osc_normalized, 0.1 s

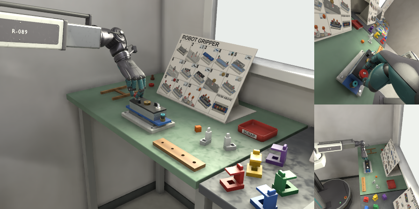R 637 -147 92, 1 0 -100, -21 -98 0, 15, tips 7 32 120, 24 64 122, 6 61 121, -8 28 66, -17 31 58. Base. Camera -277 -894 529, 75 54 -38, 58 -81 0

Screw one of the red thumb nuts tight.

[0.000, 0.003, 0.001, 0.005, -0.002, -0.146, 1.00, -0.018, -0.006, 0.002, 0.000, 0.009, 0.001, 0.000, 0.000, 0.000, 0.000, 0.000, 0.000, 0.000, 0.000, 0.000, 0.000, 0.000, 0.000]
